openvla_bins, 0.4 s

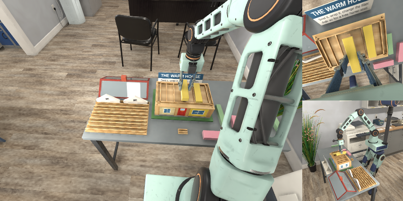R 180 -75 765, 0 64 77, 100 6 -5, 35. Base. Camera 730, 0 -63 -78

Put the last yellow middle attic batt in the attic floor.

79 119 143 129 127 127 55 128 128 128
